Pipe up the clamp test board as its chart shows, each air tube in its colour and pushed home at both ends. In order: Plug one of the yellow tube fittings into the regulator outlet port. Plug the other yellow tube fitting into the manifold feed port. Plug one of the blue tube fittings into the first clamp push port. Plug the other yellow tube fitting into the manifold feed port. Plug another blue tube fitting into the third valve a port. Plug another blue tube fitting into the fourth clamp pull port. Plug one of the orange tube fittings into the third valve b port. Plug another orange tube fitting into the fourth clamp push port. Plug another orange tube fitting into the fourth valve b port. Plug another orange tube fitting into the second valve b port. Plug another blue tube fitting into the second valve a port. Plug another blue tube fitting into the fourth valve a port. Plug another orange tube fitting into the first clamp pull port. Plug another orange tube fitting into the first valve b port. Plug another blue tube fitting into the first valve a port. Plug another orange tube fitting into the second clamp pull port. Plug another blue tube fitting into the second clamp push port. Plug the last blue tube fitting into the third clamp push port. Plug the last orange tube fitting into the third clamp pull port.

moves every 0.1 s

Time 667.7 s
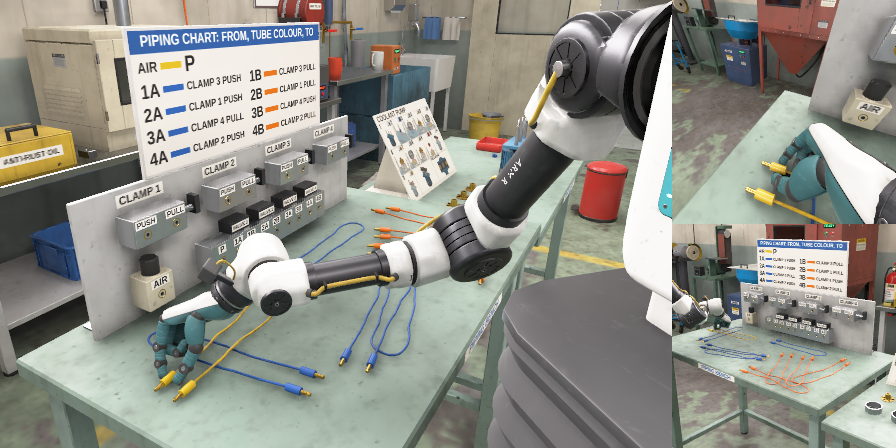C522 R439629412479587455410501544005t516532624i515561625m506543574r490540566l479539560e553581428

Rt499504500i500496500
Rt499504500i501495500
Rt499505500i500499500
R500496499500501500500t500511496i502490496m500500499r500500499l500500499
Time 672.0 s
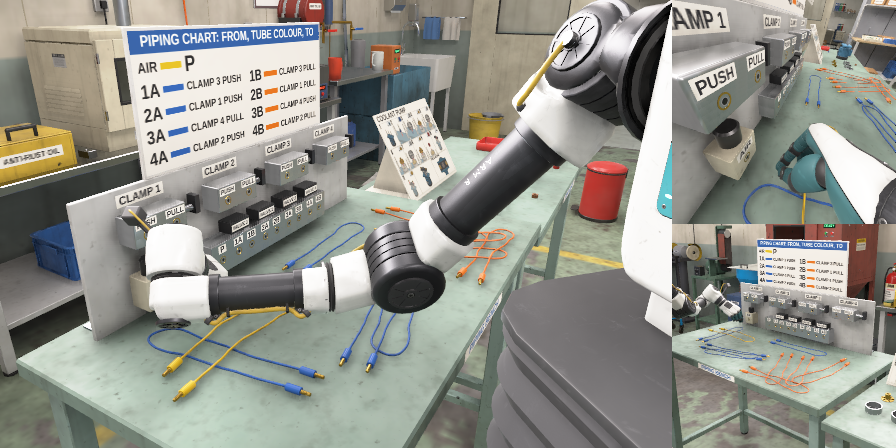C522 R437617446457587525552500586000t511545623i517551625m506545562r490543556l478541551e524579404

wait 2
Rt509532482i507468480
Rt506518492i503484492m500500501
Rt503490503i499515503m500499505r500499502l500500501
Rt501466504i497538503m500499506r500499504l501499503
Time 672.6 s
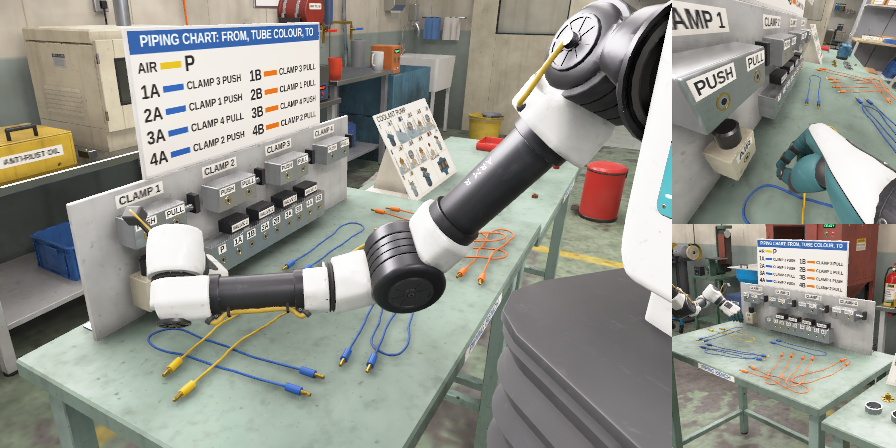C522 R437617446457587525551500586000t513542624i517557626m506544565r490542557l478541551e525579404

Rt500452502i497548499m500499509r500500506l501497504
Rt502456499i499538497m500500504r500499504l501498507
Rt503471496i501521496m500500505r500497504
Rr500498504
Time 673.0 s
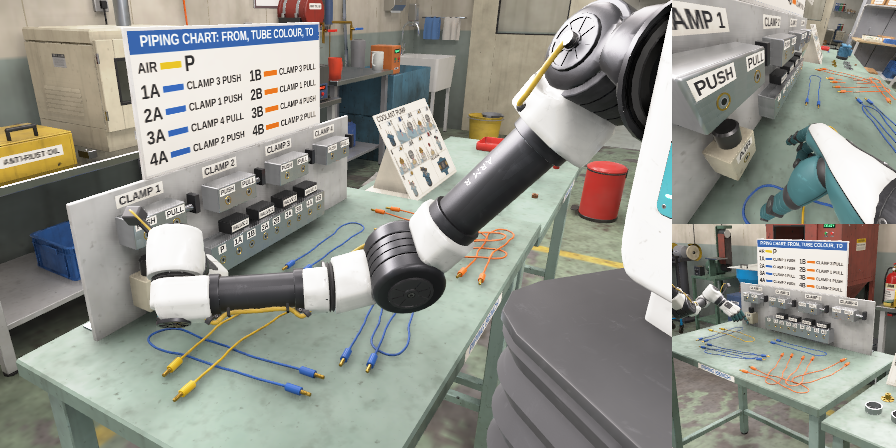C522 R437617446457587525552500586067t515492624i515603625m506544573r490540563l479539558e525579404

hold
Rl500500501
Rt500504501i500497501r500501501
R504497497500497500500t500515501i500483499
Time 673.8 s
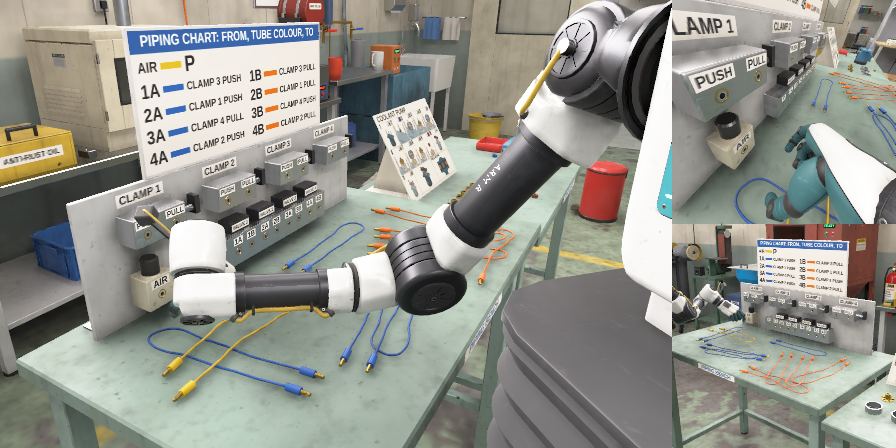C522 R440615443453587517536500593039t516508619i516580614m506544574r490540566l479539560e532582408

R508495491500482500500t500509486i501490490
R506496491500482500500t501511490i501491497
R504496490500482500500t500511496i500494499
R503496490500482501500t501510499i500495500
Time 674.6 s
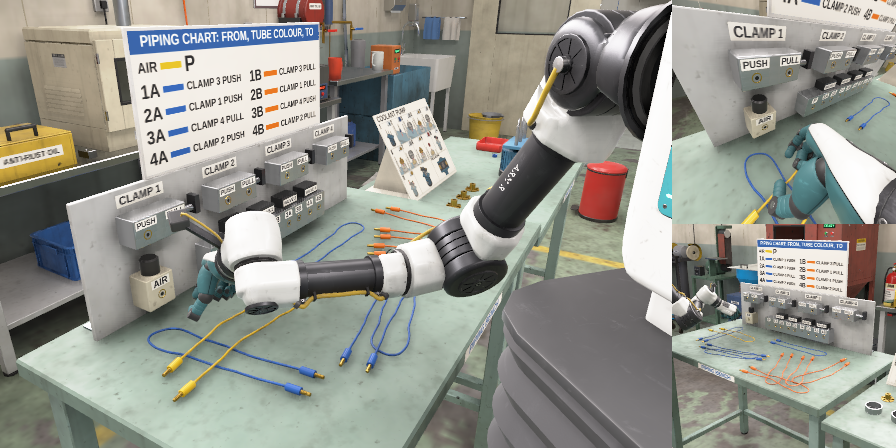C522 R443614435451587492485500599019t516521606i517568607m506544574r490540566l479539560e550583422

R500498490500482500500t501504500
R500499491500482500500t500502500i500498500
R500499492500482500500t500508498i501491497m500500498r500500498l500500498
R500500492500482500500t500501500i500499500m500500501r500500501l501500500
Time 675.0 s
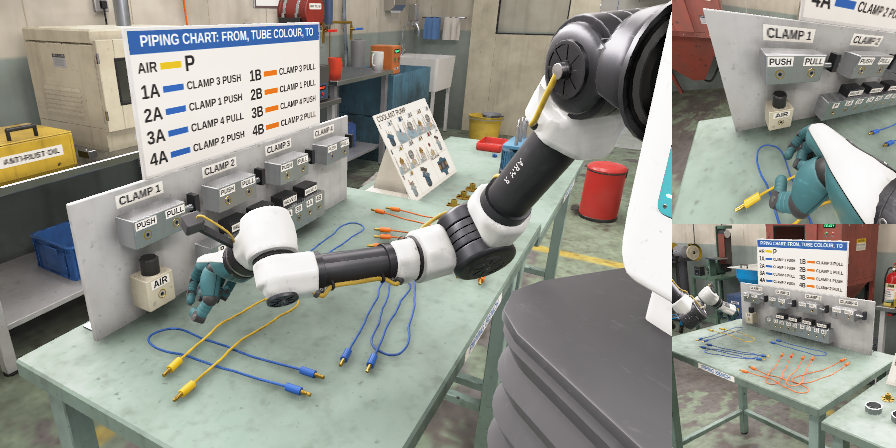C522 R443614431454587480460500592010t517528606i518563606m506544573r490540565l479539559e555580429

R499500491500482500500t500501500i499503500m500500501r500500501l500500501
R498500491500483500500t500498501i499505502l500500501
R498500491500482500500
R498502492499482500500
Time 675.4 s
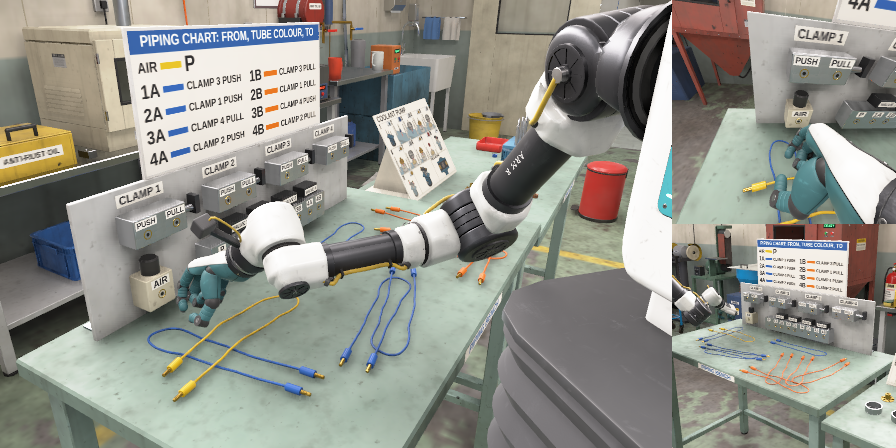C522 R443615427461587469438500579014t517527606i517567608m506544574r490540566l479539560e557576435

R497503492499483500500
R497503492500483501500
R496503491500482501500
R496505491500482500500
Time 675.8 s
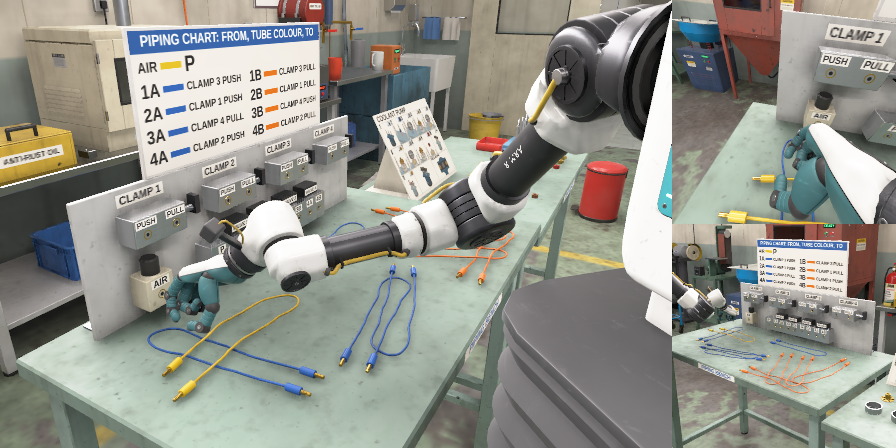C522 R441617424469586460421500561014t517526606i517567608m506544574r490540566l479539560e557573439

R496506491500482500500
R496507491500484500500
R495508492500486500500
R496508493500488500500
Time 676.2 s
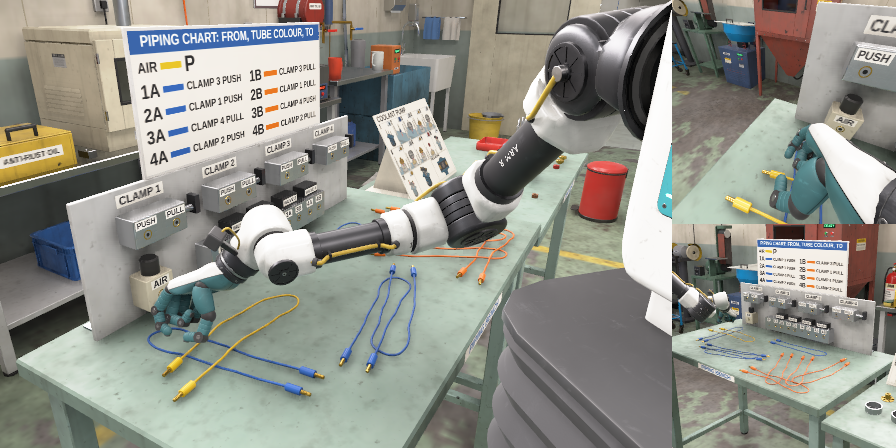C522 R440620421478587455410500544014t517526606i517567608m506544574r490540566l479539560e553572439

R497508495500490500500
R499505497
R500501498500498500500
hold
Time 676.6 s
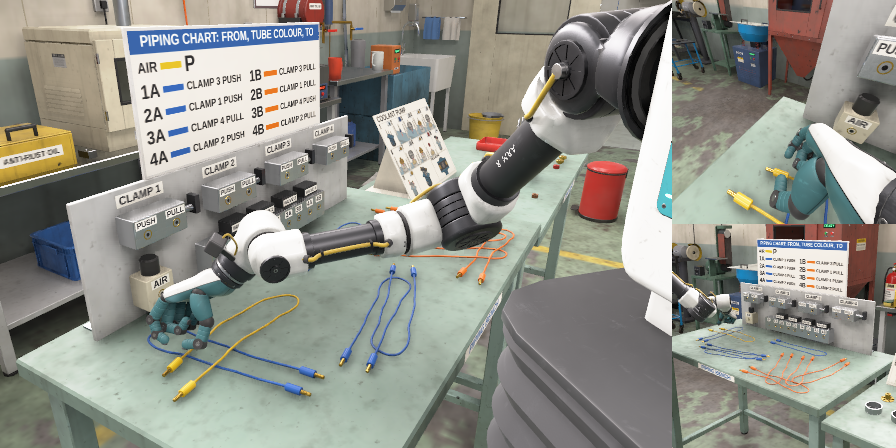C522 R439623420483586453406500535014t517526606i517567608m506544574r490540566l479539560e552573438

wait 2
Rt500499502i499502503
Rt501492511i498511512
Rt501479517i498526516
Rt500469514i499533511
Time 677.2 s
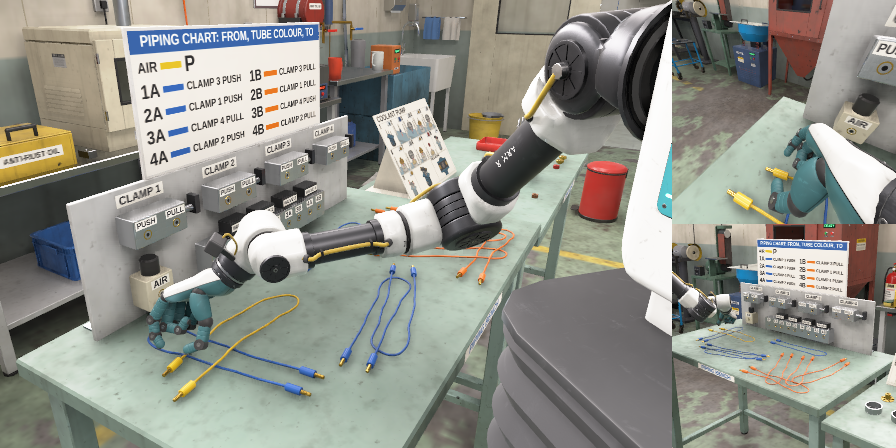C522 R439623420483587453406500535029t518518617i515580621m506544574r490540566l479539560e551573438

Rt498470506i501522504
Ri501510500
Rt498492498i500504499
Rt499498499
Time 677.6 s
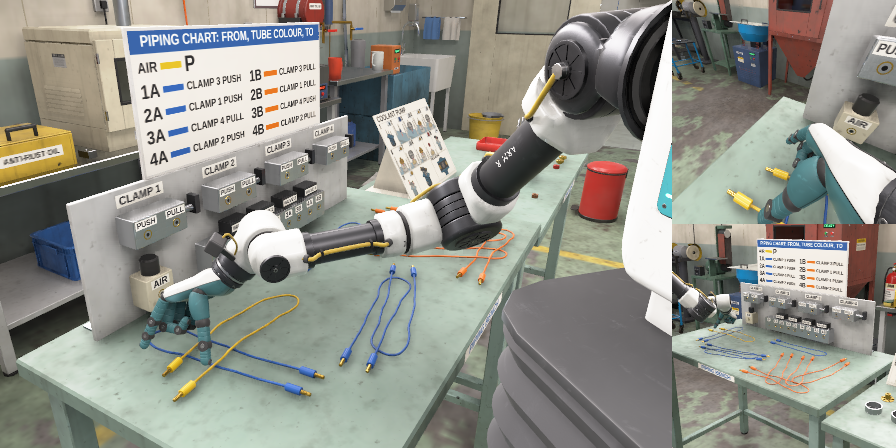C522 R439623420483587453406500535070t516489623i515604624m506544574r490540566l479539560e551573438

hold
R500499500t500516501i500489501
R500500500t500518502i500488501
R500500500t500516501i500488500
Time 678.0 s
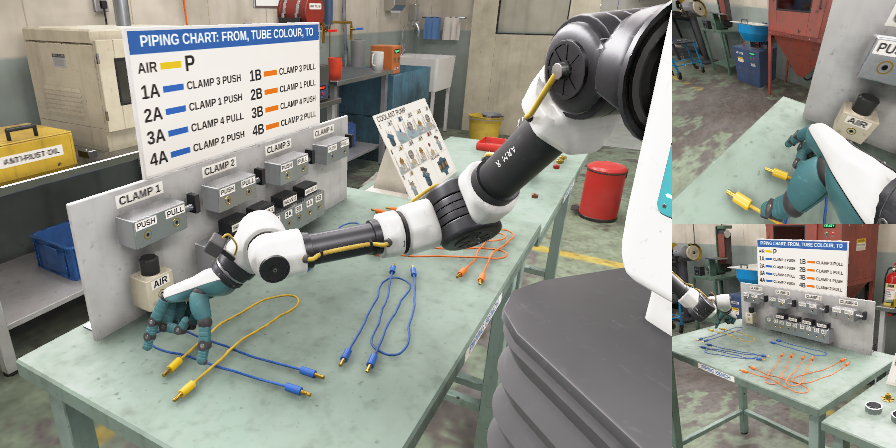C522 R439623420483587453406500535059t515496624i515597626m506544574r490540566l479539560e551573438

R500501499t500513500i500490500
R500501499501501500500t500513500i500488500
R500501500t500514500i500488500
R500501500t500511500i500489500
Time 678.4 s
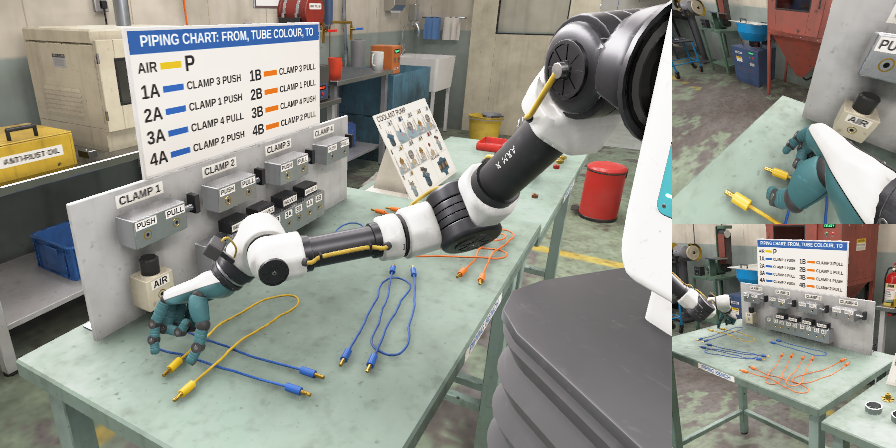C522 R439625420482587454407500536031t515516625i515580626m506544574r490540566l479539560e551574437

R500501500t500509500i500488500
R500501500t500501499i500495499r500500499
R500501501500501500500t501514496i502483496m500500497r500500498l500500498
R500501500t500502499i500496499m499500500r500500499l500500499
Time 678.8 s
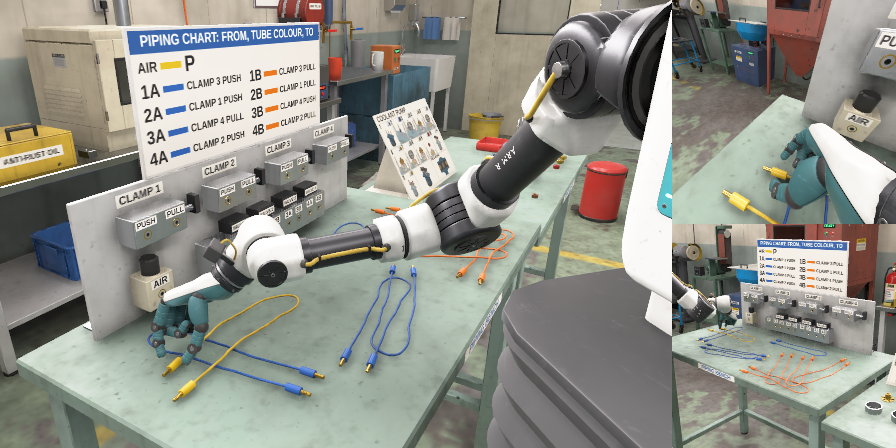C522 R439626420482587454407500536019t515523624i515571625m506544574r490540566l479539560e551574436

R500501500t501515497i502485497m500500498r500500499l500500498
R500501500t499496502i499505502m500500502r500500501l500500501
R500502500t500506499i500495499m500500499r500500499l501500500
R500503499t499492502i498508502m500500501r500500501l500500501
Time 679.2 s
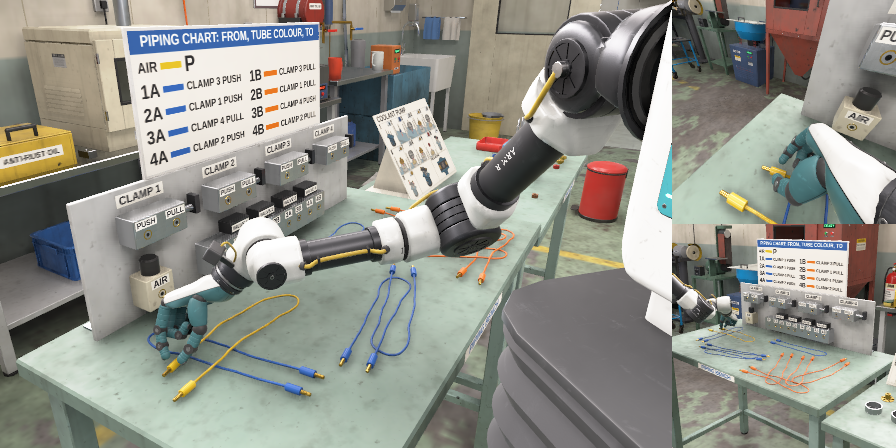C522 R438627421482587454407500537007t515531623i516563624m506544574r490540565l479539559e551575435

R501504499m500500501l500500501
R501503498
R500502498
R500501499
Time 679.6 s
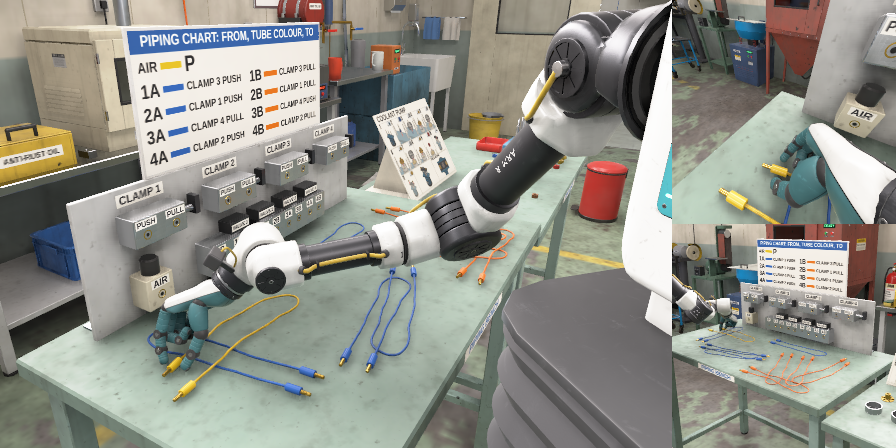C522 R438629421482587454407500537014t515526624i515567625m506544575r490540566l479539560e550576434

R501501499
hold
R501501499
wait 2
Rt499504500i500496500
hold
Rt499505500i500496500
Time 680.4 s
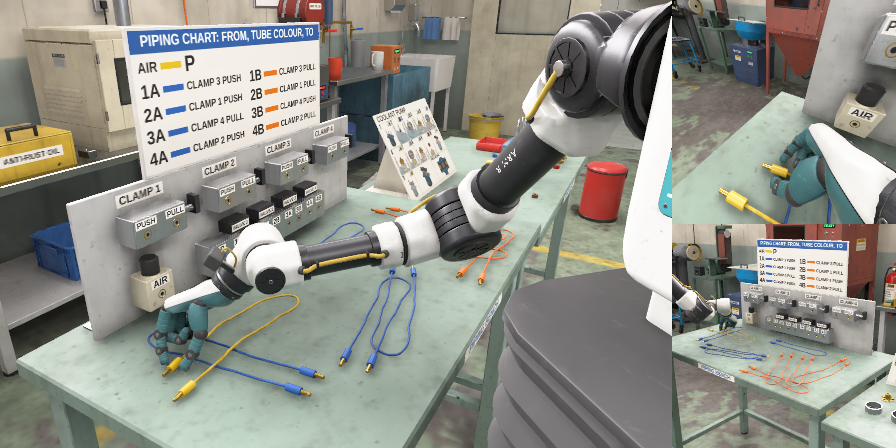C522 R438629421482587454407500537012t516528624i515565625m506544575r490540566l479539560e550576434

Rt499505500i500495500
hold
Rt499504500i501495500
Rt499505500i501495500
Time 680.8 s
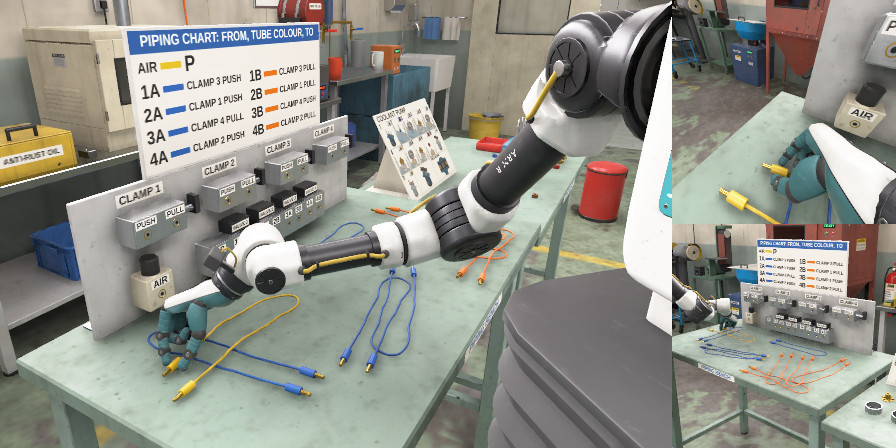C522 R438629421482587454407500537006t516531625i515561625m506544575r490540566l479539560e550576434

Rt499505500i501495500
Rt498506499i500495500
Rt499503499i500498499
Rt499508497i501494497m500500499r500500499l500500499
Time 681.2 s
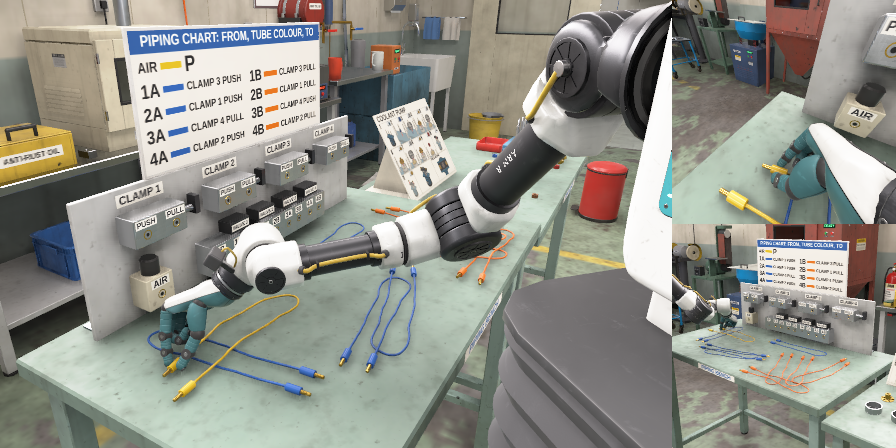C522 R438629421482587454407500537002t517533625i516557626m506544575r490540566l479539560e550576434

Rt500513496i502489495m500500497r500500497l501500497
Rt500516495i503486495
Ri502487495m500500497r500500497l501501497
R501498500m500500497r500500497l501500497
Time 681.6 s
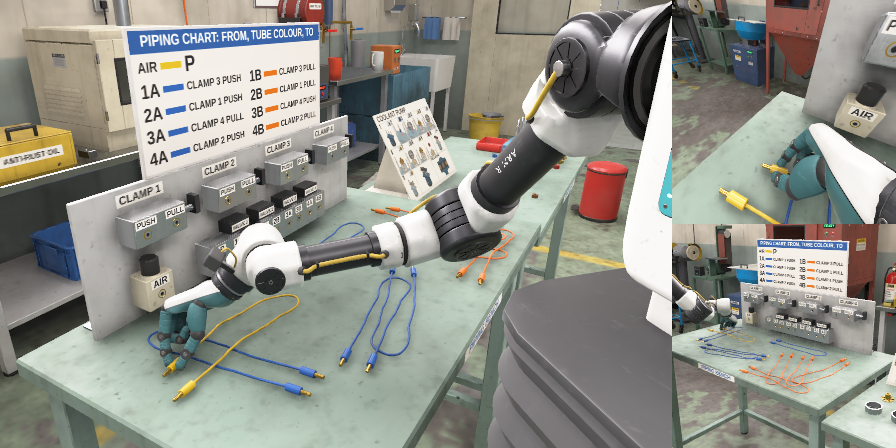C522 R438629421482587454407500537000t517535624i517556625m506544572r490540563l479539557e550576434

R501496500m500500497
R501493500t500512496i502489496m500500497r500500497l500500498
R500490499t500507498i501493498m500500497r500500497l500500498
R500488499t500506498i501495498m500500497l500501498
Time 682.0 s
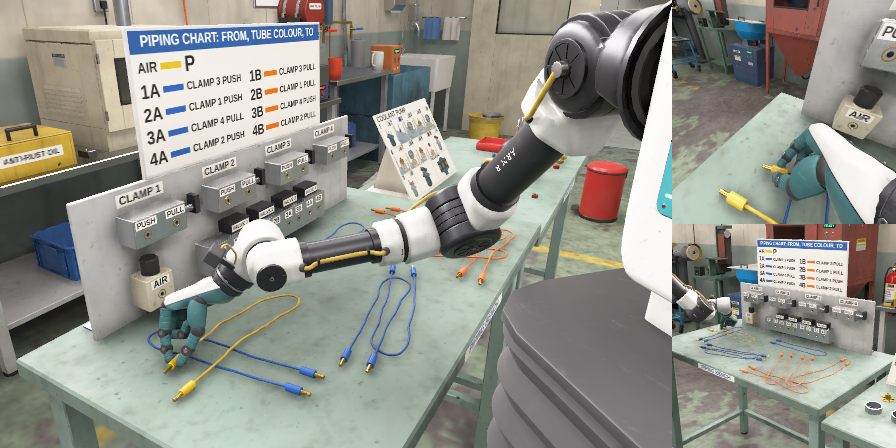C522 R438627421482587454407500537000t516535624i516556625m506544568r490540559l479540554e551575435

R501487499m500500497r500501499
R501487499i501494498
R501488499t501507498r499502500l500501500
hold
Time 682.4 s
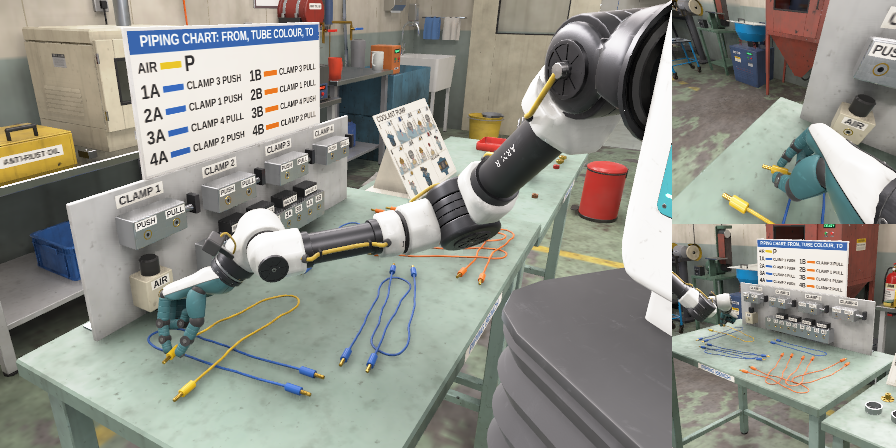C522 R439623421482587454407500537001t515534624i516556625m507544565r490541558l479540553e551572438

hold
R500498499
hold
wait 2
R502496501500504500500
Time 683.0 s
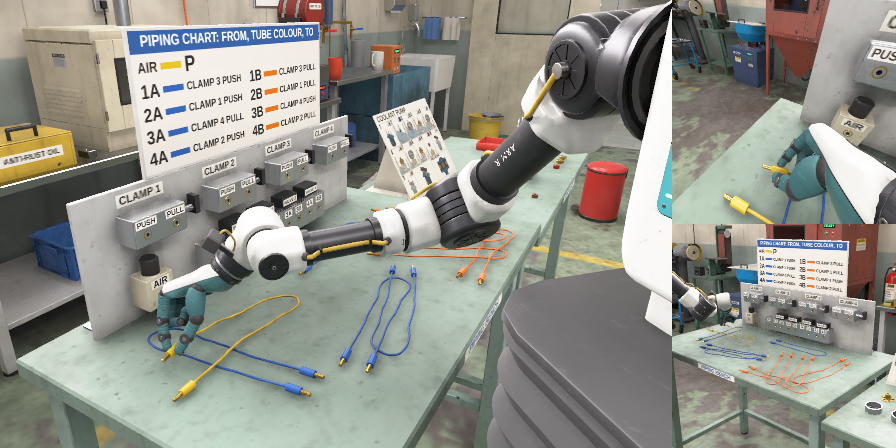C522 R438622421482587454407500537001t516534624i516556625m507544565r490542558l479541553e551572438

R504493503500508500500
R505491505500513500500
R505490506500516500500
R505492506500517500500
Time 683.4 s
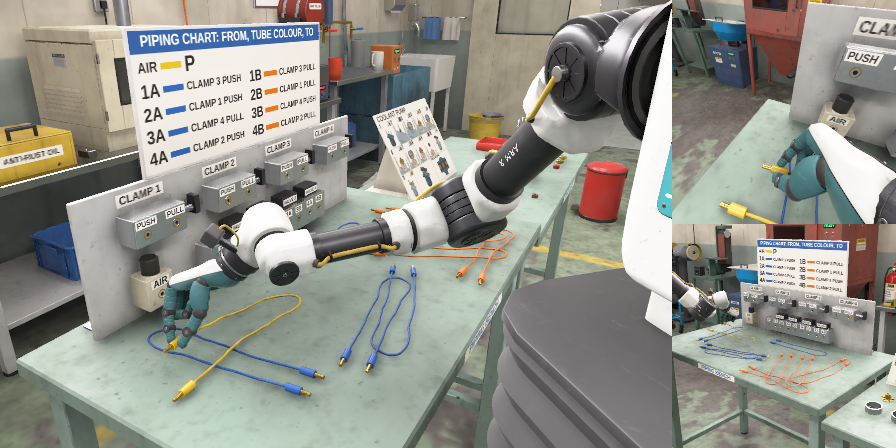C522 R440619423475587457414501552001t516534624i516556625m507544565r490542558l479541553e554572439

R504494505500518500500t502507498
R503495505500518500500t502508498i501493498r500500499
R503495505500518500500t502507498i501494498
R503494506500518500500t501506498
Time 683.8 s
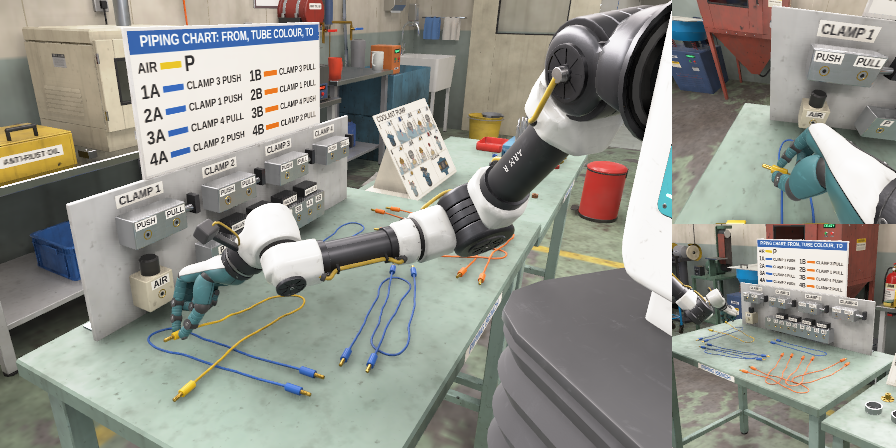C522 R441617426465587465430501572000t517535624i516556625m507544565r490542558l479541553e556575436

R503495506500517500500t501507498i501493498r500501499
R502496506500517500500t500506498i500495498
R502497506501518500500
R501497507501518500500i501495498r500500501
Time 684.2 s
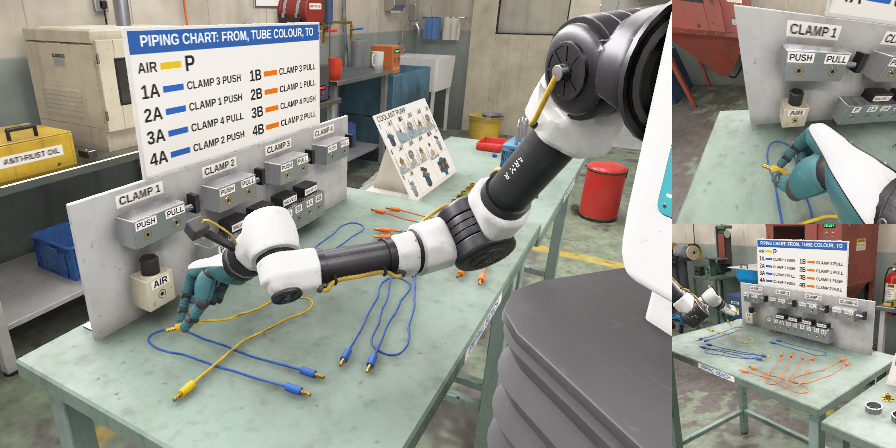C522 R441616429457587475450501587000t517535624i516556625m507544565r490543557l479541552e555579431

R501497507500518500500i501494498
R500497506500517500500
R501498506500517500500
R501498506500518500500
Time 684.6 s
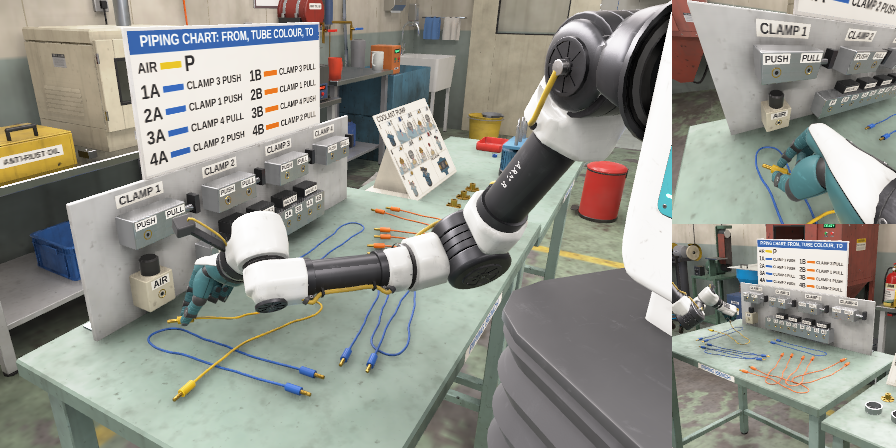C522 R441615433452587486474501596000t516535624i516556625m507544565r490542558l479541553e551582424

R500498507500518500500
R500498507501517500500
R500499508501517499500
R500499508500518499500
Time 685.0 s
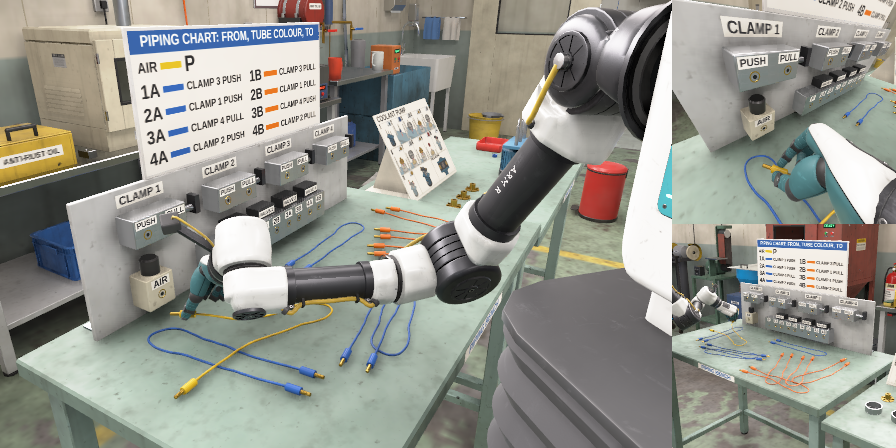C522 R441615437450587499499500600000t516535624i516556625m507544565r490542558l479541553e546584417

R499499508500518500500
R498499509500518500500
R497499509500518500500
R495499510501518500500
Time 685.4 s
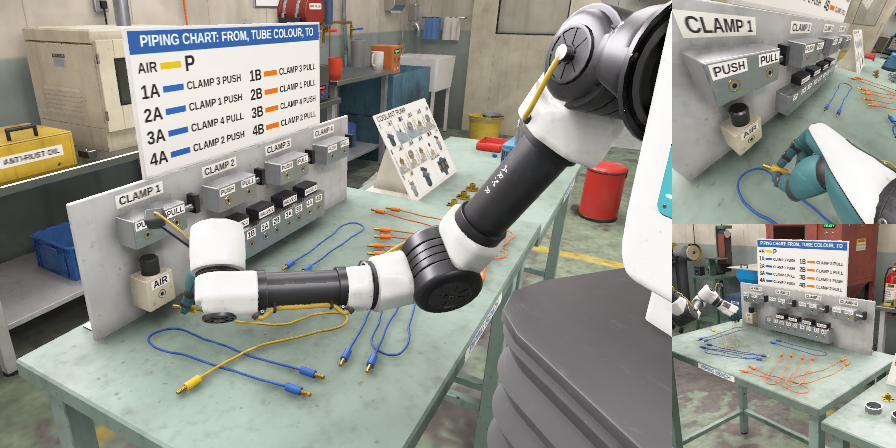C522 R440616441452587511524501597000t516535624i516556625m507544565r490542558l479541553e537584411

R495500510501517500500
R494499510500516500500
R494499510500514500500
R493499508500511500500
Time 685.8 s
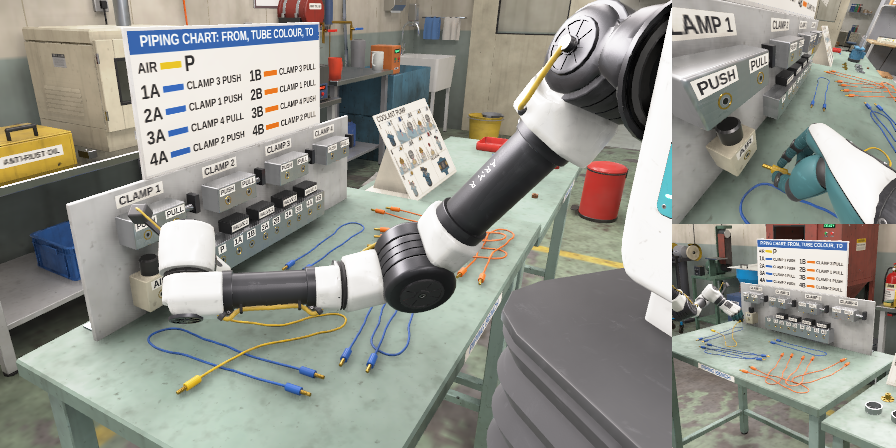C522 R437616446455587522546501589000t516535624i516556625m507544565r490542558l479541553e527580406

R493500507500508500500
hold
R499498501
hold
hold
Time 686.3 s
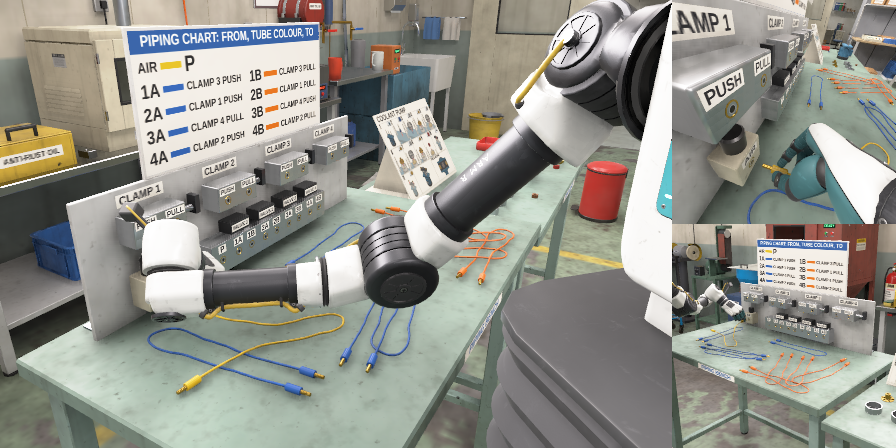C522 R435617448457587525552501586000t516535624i516556625m507544565r490542558l479541553e522577405

hold
R498498500
R495498501
R494498502
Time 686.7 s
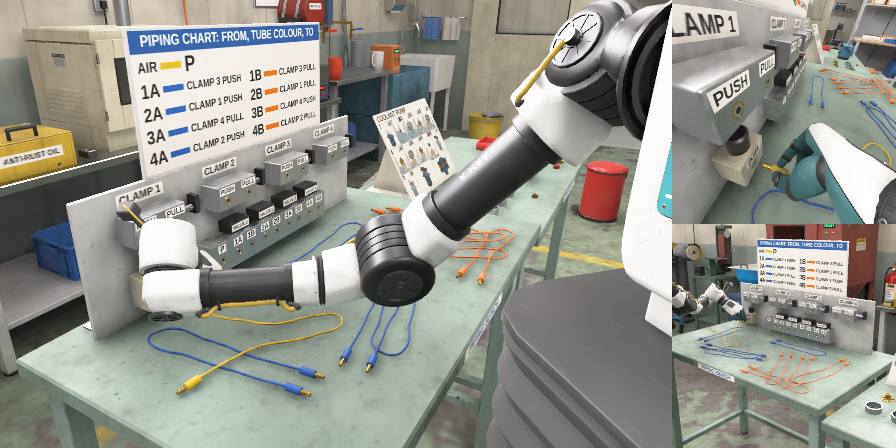C522 R434617449457587525552501586000t516535624i516556625m507544565r490542558l479541553e521576404

R495498502
R496498502
R498498502
hold
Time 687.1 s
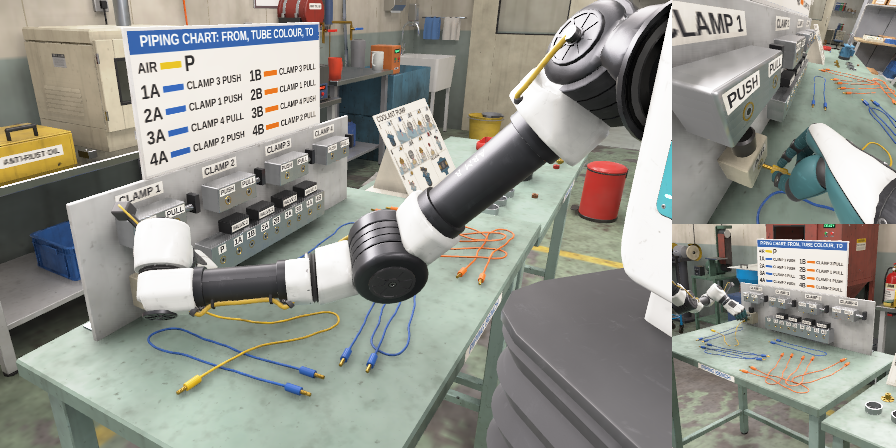C522 R432617450457587525552501586000t516535624i516556625m507544565r490542558l479541553e519575404

hold
R501498499
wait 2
R500497499
hold
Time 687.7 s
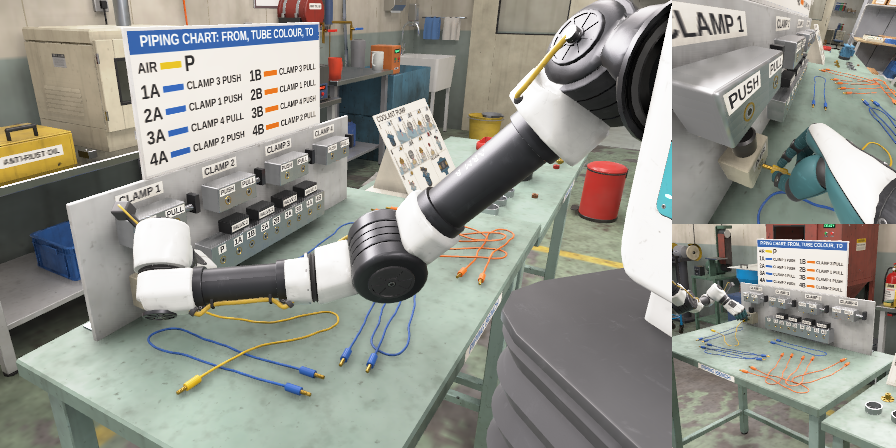C522 R432617450457587525552501586000t516535624i516556625m507544565r490542558l479541553e519575403

R499497500
R499497501
R498497501
R499498501
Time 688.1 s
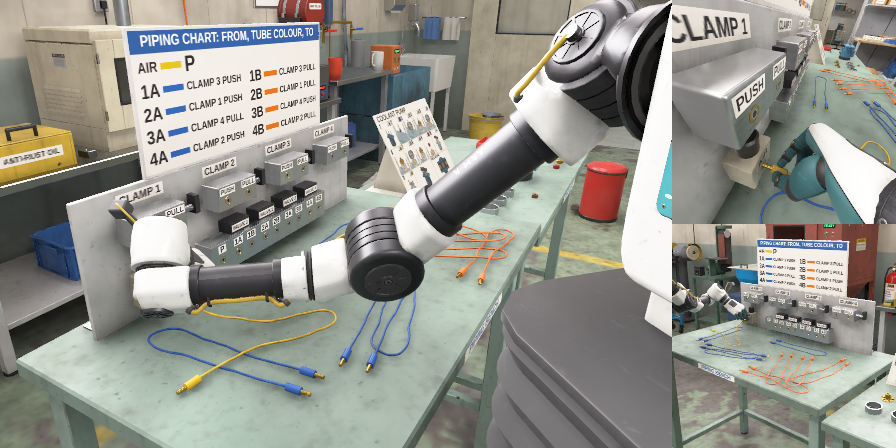C522 R431617450457587525552501586000t516535624i516556625m507544565r490542558l479541553e517574403

R498498501
R498497501
hold
Rt502506499i501493498
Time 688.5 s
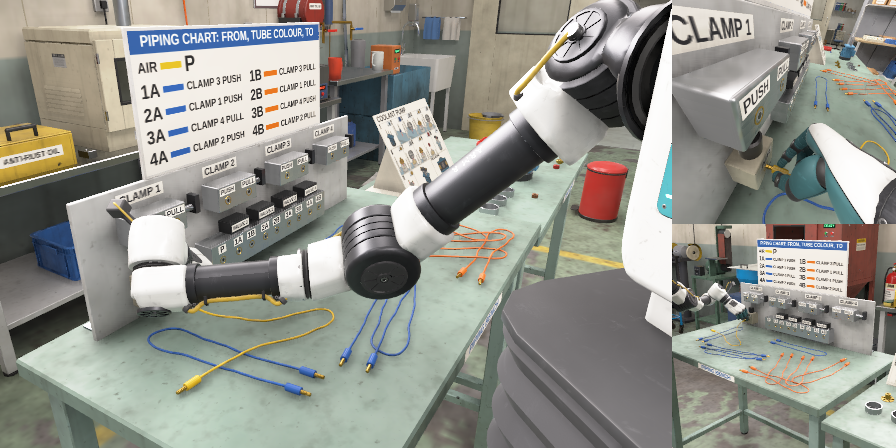C522 R430616451457587525552501586000t516535624i516556625m507544565r490542558l479541553e516573403

Rt502507498i501492497r500500499
Rt502509498i501490497m500501499r500500498l500500499
R501499500t500503499i500497499
Rt498502500i500499500
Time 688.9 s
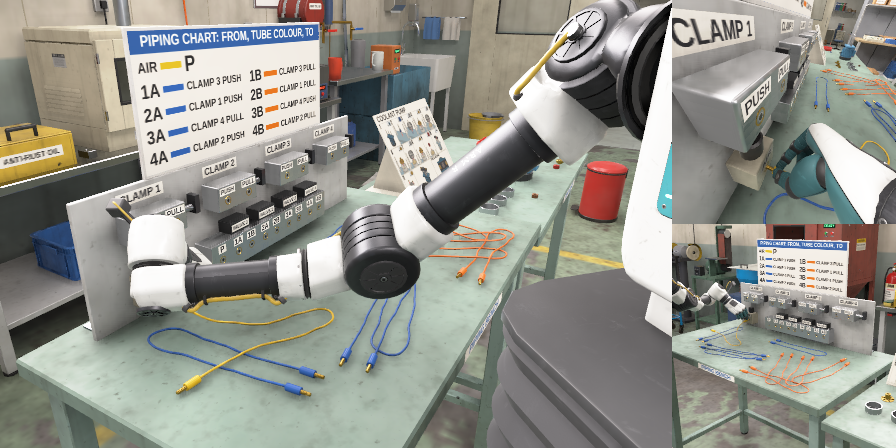C522 R430616451457587525552501586000t517539623i517551624m507545564r490542557l478541552e516573403

Rt498503499r500500501
Rt498501501i500500502m500499510r500498509l501498508
R501498499t499502501
R501497499i500498501r500499507
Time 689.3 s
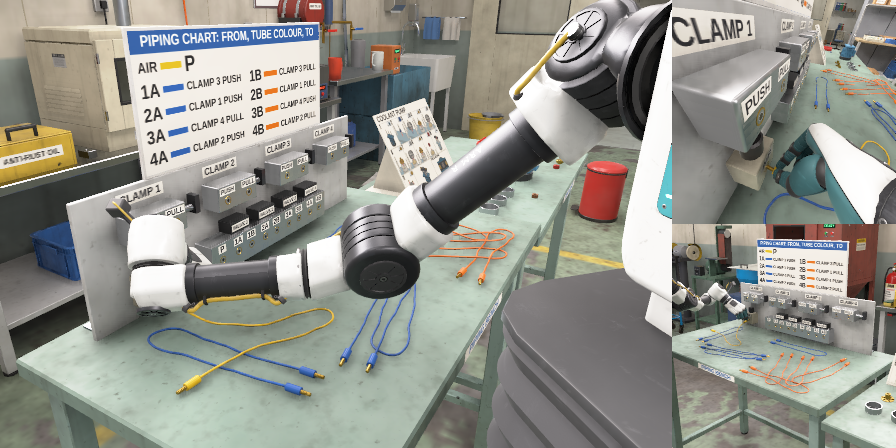C522 R429616451457587525552501586000t516539624i517553626m507544572r490540564l479539558e516573403

Rt499503500i500499500l500500502
R502497499t500505498i501493498
Rt500507497i501491497m500500497r500500497l500500497
hold
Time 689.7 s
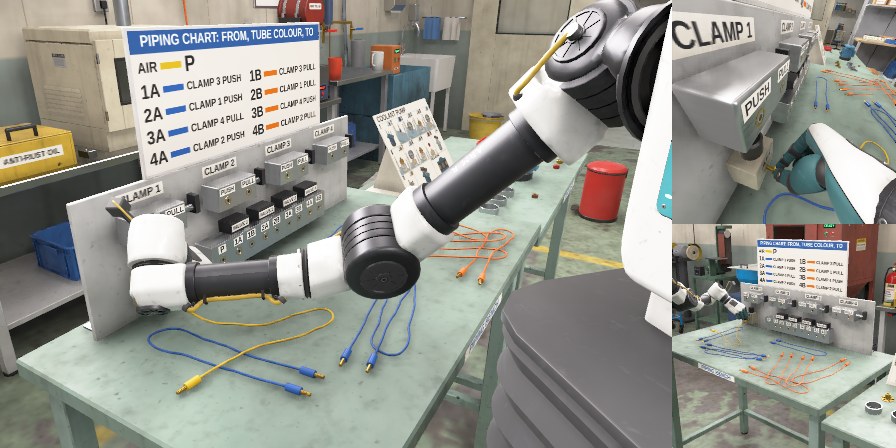C522 R430616451457587525552501586000t515540624i517551626m507544573r490540565l479539559e516573403

R501498500m500500497r500500497
Rm500500497r500500497l500500498
Rt500507498m500500497
Rt500503499i500497499m500500499r500500499
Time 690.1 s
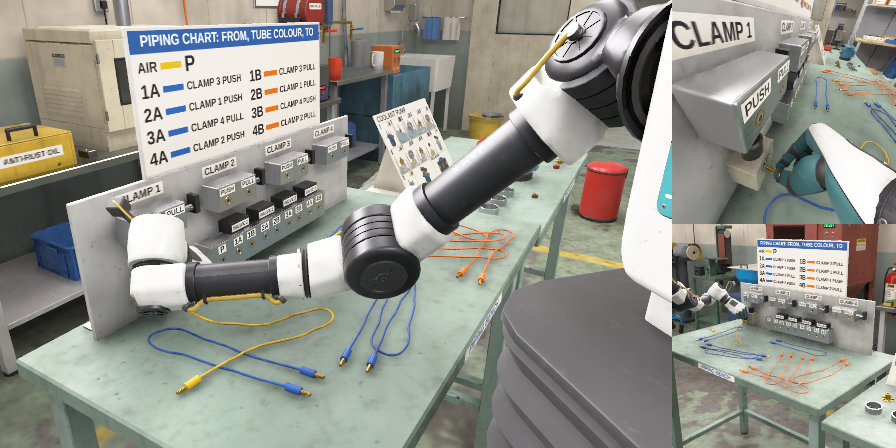C522 R430616451457587525552501586000t515540624i517551625m507544569r490540561l479539556e516573403

Rt500495500i499507500m500499503r500500502l500500502
R502498499t500488500i498517501m500499505r500499503l500500504
Rt500487500i499516500m500500505r500499503
Ri499511500m500500502r500500502
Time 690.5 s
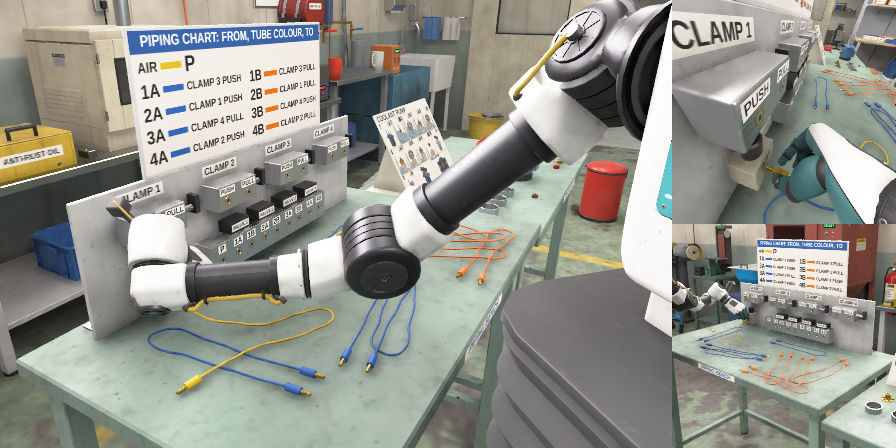C522 R430616451457587525552501586008t515531624i515564626m507543573r490539564l479539559e516573403

R502497499m500500501r500500502
hold
Rr500501501
R501498499
hold
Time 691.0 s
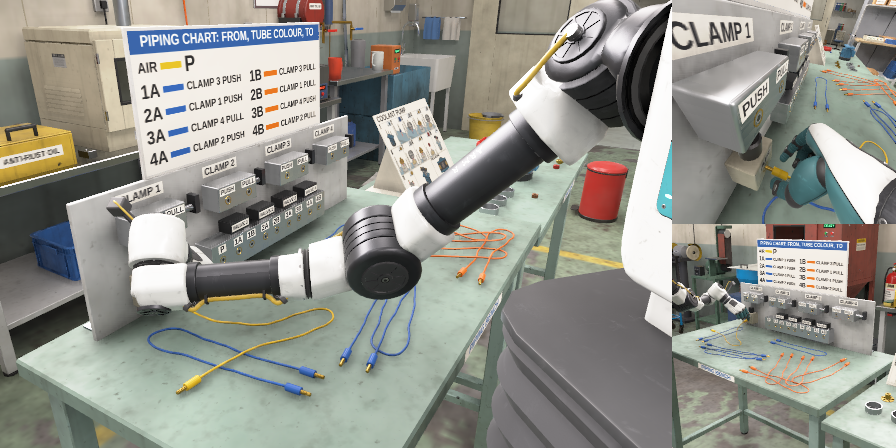C522 R430616451457587525552501586014t515526624i515567626m507543574r490540566l479539559e517573403

hold
R501500499
R502503498
R502504498
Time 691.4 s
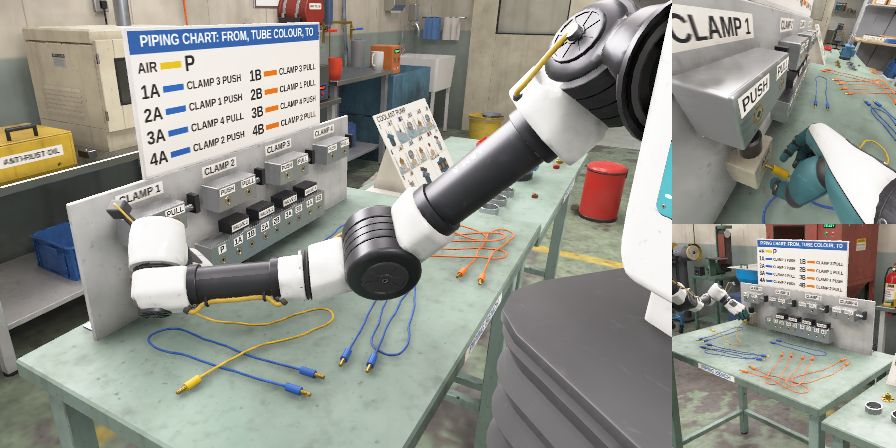C522 R430617450457587525552501586014t515526624i515567626m507543574r490541566l479539559e517573403

R503504498
R502502498
R502501499
hold
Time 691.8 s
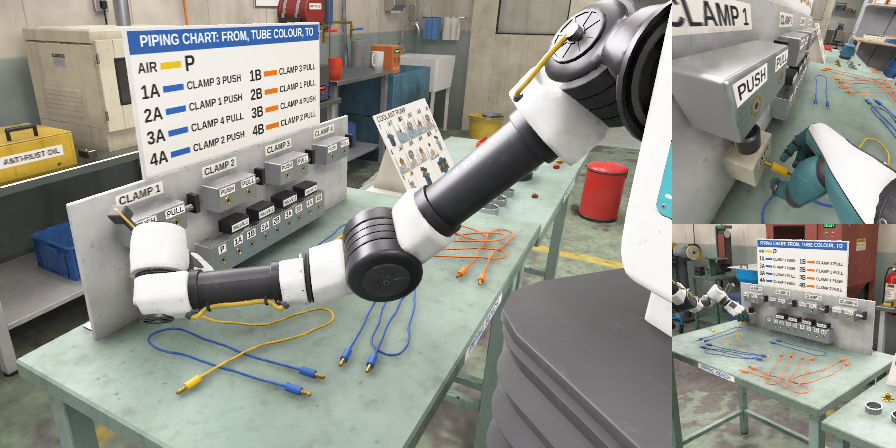C522 R430619450457587525552501586014t515526624i515567626m507543574r490541566l479539559e517573402

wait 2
Rt500504500i500494500
R501497499
Rt500504500i501494500
Rt500504500i501494500
